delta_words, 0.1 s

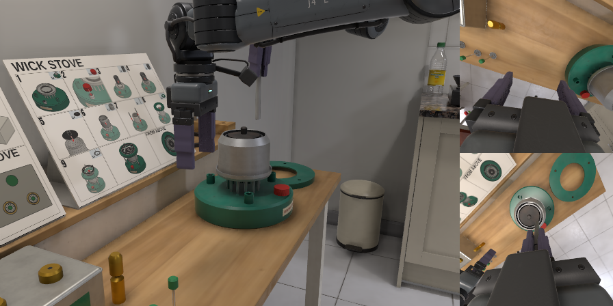R 63 67 909, -8 99 11, 80 0 60, 11. L -57 188 659, 0 100 0, 27 0 96, 94. Base. Camera 400, 0 27 96, 100 0 0

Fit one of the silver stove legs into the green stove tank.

R left 9 down 8 near 47 cw 3 close 11 L right 0 tipaway 0 B500500500
